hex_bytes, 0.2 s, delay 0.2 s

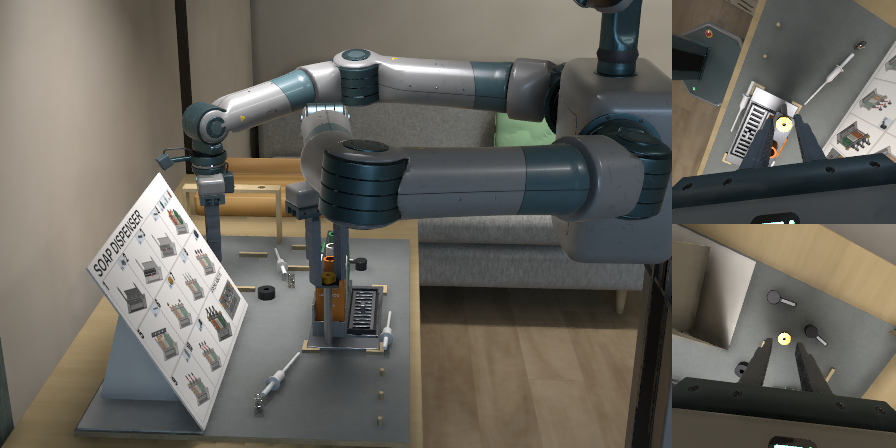R -244 741 1748, 1 100 0, -19 0 98, 41. L -19 673 1481, 0 100 0, -86 0 -51, 36. Base. Camera 1661, 0 37 93, 100 1 0

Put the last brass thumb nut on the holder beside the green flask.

800800800800800800AED8008068007F77F5583B8A800800800
